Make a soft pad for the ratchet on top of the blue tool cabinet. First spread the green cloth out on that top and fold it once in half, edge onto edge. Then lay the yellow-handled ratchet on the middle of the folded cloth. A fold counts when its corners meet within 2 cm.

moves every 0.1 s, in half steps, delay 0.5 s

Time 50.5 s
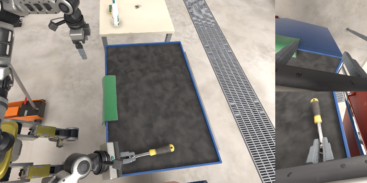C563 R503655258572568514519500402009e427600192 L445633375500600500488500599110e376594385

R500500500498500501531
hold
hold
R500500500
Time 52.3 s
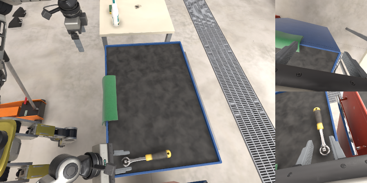C563 R500643255571569511516500401040e425590189 L445620375500600500488500599110e376584384

hold
hold
hold
hold
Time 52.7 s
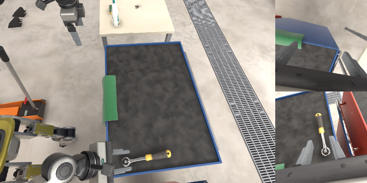C563 R500634255571569511516500401040e425582189 L445611375500600500488500599110e376575384

hold
hold
L499500503
L493498508500496500500
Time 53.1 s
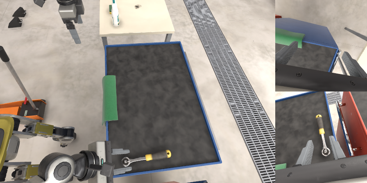C563 R500632255571570511516500401040e426577189 L446609375500600500488500599110e376571385

L487498514497494499500
L480496518496492497500
L476498522495490498500e472504511
L471498527495486498500
L466498530493484499500
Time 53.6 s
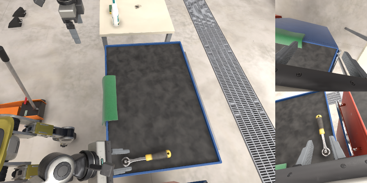C563 R500632255571570511516500401040e425577189 L445609375500600500488500599110e375571385

L461502533492484498500e459518520
L456506533490482499500e454520520
R500500500 L454510532486482499500e454526520
L454516528484482500500e453536523
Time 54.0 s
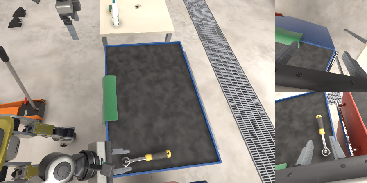C563 R500632255571570511516500401040e425577189 L441609379501600497482503598110e371572387

L455522522482484501500e456542524
L457528517480484502500e461548524
L461534508478486501500e464554522
L467538498478490501500e469564522
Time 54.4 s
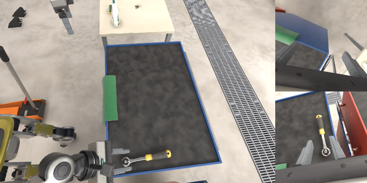C563 R500632255571570511516500401040e425577189 L433609386503600491470509595110e362576392

L474538489476494502500e479568520
L481540478474498503500e492568518
L490542469474502503500e501568515
L499540460477506504500e509574513
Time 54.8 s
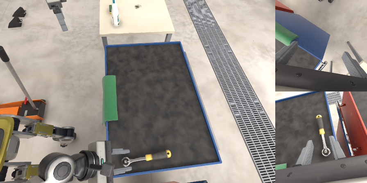C563 R500632255571570511516500401040e425577189 L422615391506597476457524587110e351588398

L509538454479508503500e526570511
Re501500502 L521538450481510503500e538568507
L533538448485510501500e549564503
L548534442491512500500e565558498
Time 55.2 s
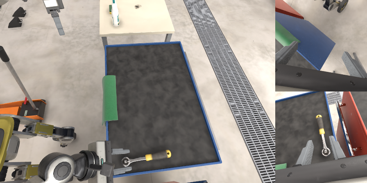C563 R500632255571570511516500401040e425577189 L417622389507592461453538580110e348600401

L559536441496510500500e571548493
L568530440499508498500e577538487
L573528437505508497500e582526483
L575524434511510496500e586510478
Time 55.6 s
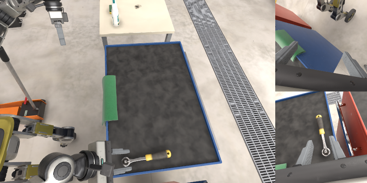C563 R500632255571570511516500401040e425577189 L419631379502584446456549575110e353615404

L576518431515510494500e584496474
L572510431519508492500e584484470
L566504434522508490500e574478469
L561500437524508489500e570466466
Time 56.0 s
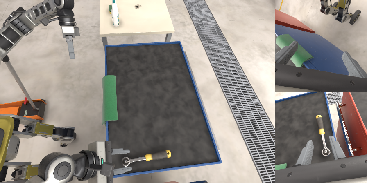C563 R500632255571569511516499401040e425577189 L431638366498582442462553576110e368626402

L557496441526508488500e563460465
L551492447526508486500e558458464
L545488453526508486500e551458460
L540486457526506486500e542456464
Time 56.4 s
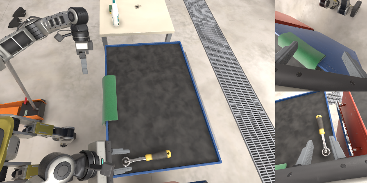C563 R500632255571570511516499401040e425577189 L447643351496588452470545584110e387626396

L535486465525504484500e535456465
L532484471524504485500e527460469
L527484478520502487500e523464471
L522486481518502488500e515470478
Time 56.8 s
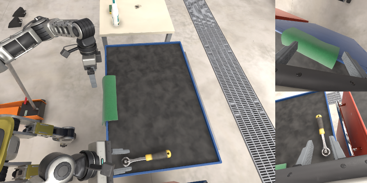C563 R500632255571570511516500401040e425578189 L460642338502595470479529593110e402618388

L517488486515502490500e514474479
L515488490511502492500e509478484
L511492494508500493500e507482487
L507496496505500497500
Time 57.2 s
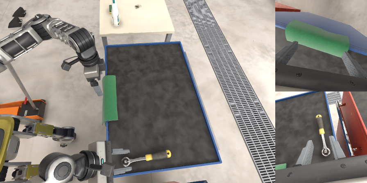C563 R500632255571570511516500401040e425578189 L468639330511599489485513598110e410609380

hold
hold
hold
L508540498500500500489
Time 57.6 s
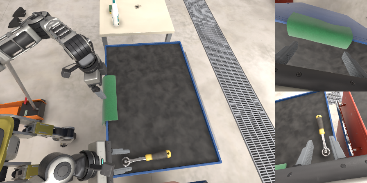C563 R500632255571570511516500401040e425577189 L472636327520598501487501599110e413602375

L519582497500500500481
L524596498
L521588500
L511570499
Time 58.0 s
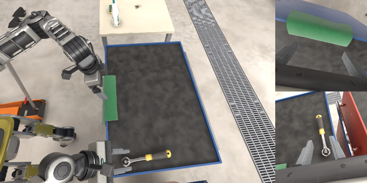C563 R500632255571570511516500401040e425577189 L473635326520598503487500599110e414601374

L504550498e499518503
L502530499e497508504
L501512502499498498490
L505510502500500500490
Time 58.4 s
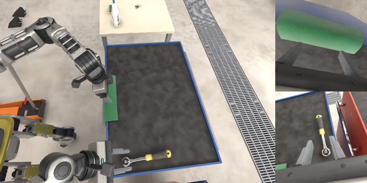C563 R500632255571570511516500401040e425577189 L477651326520598503487500599091e415608374

L511510503501500502490
L513508502501500502490
L515508503500500500490
L516508505500500500490
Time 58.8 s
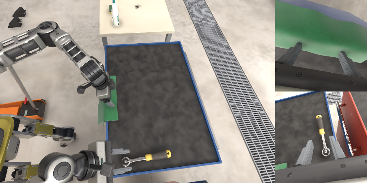C563 R500632255571569511516500401040e426577189 L478660326521598503487500599091e415613374

L516506505500500500490
L518506504500498500490
L515506503500500500490
L511506503502500499490
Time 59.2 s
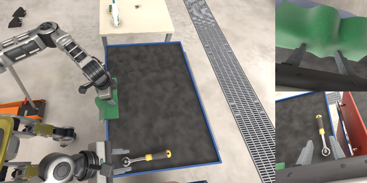C563 R500632255571569511516500401040e426577189 L480660326520598503487500599069e416613374

L506506503501500497490
L504504503499500498490
L502504504500500500490
L503504501500500500490
